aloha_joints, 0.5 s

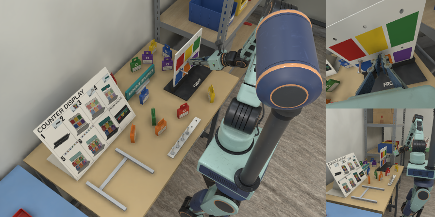R joints 84 44 17 121 95 45 -158, 416 -366 965, 87 2 -50, -2 -100 -9, 7. Torso joints 416. Base. Camera -74 672 2018, 34 -52 -79, -84 -55 0
[1.465, 0.772, 0.298, 2.115, 1.658, 0.792, -2.749, 0.05, 0.416, 0.000, 0.000, 0.000]

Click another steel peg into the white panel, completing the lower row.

[1.467, 0.771, 0.297, 2.117, 1.655, 0.794, -2.749, 0.16, 0.416, 0.000, 0.000, 0.000]
